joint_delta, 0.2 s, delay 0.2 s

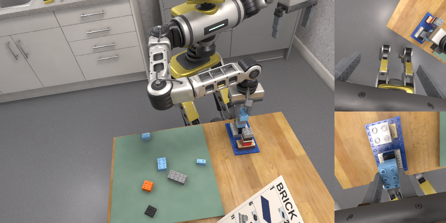R joints 86 32 -84 108 -92 95 101, 401 -87 125, 0 0 -100, -41 -91 0, 30. L joints 131 30 -91 93 -53 106 -117, 369 105 386, 0 0 -100, -9 -100 0, 110. Torso joints 323. Base. Camera 851 -563 823, -65 25 -72, 48 87 -13

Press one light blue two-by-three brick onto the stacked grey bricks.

R494500496499494495499470 L500499500498500501499500 B500500500
